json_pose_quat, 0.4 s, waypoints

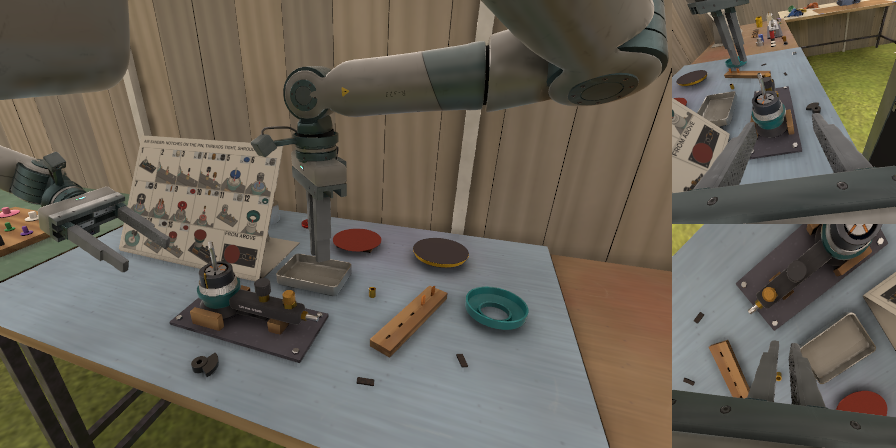R 382 -138 131, -1 0 -100, 71 71 0, 15. L 271 158 130, 0 -92 -40, -100 0 1, 78. Base. Camera -105 -379 431, 83 36 -42, 39 -92 -2
{"right": {"position": [0.382, -0.138, 0.131], "rotation": [0.004, -0.383, -0.924, -0.001], "gripper": 0.015}, "left": {"position": [0.271, 0.158, 0.130], "rotation": [0.389, 0.593, -0.592, 0.384], "gripper": 0.078}, "base": [0.000, 0.000, 0.000]}

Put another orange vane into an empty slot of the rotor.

{"right": {"position": [0.427, -0.247, 0.098], "rotation": [0.002, -0.252, -0.968, 0.002]}}
